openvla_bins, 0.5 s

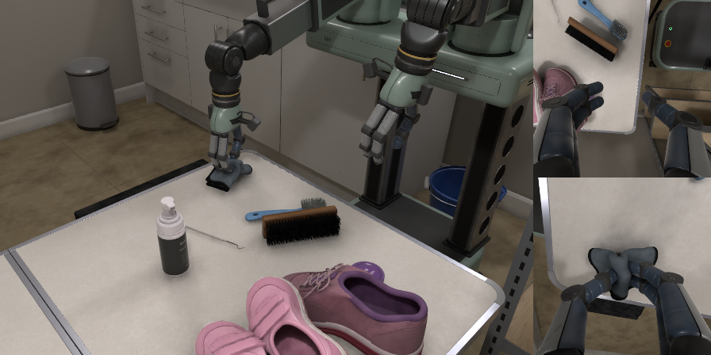R -85 -34 1116, 0 84 54, -51 46 -73, 8, tips 0 -12 145, 12 13 146, -12 13 146. L 208 -54 851, -13 80 59, 74 -32 60, 53, tips 0 36 146, 12 -34 147, -12 -34 147. Camera 615, 0 -84 -54

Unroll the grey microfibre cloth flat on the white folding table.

121 120 131 143 109 118 12 128 127 129 128 130 129 128 129 129 128 128 128 128 128 128 106 128 128 128 128 128 128 128 128 128
